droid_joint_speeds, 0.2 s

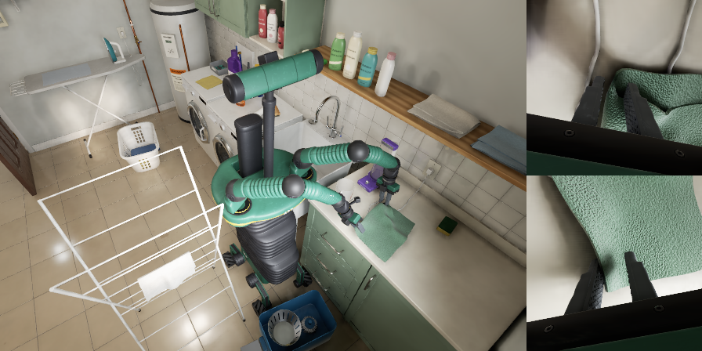R joints -26 54 38 95 -96 25 33, 441 295 914, 38 44 -82, 91 1 42, 28. L joints 14 50 -50 102 60 51 -3, 388 545 914, 16 0 -99, 99 0 16, 28. Torso joints 667. Base. Camera 874 -567 2173, -59 38 -72, 55 84 -1

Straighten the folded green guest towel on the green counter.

[0.11, -0.30, 0.07, 0.30, 0.07, -0.01, 0.05, 0.75, -0.11, -0.19, -0.14, 0.03, -0.18, 0.11, 0.13, 0.75, 0.001, 0.000, 0.000, 0.00]
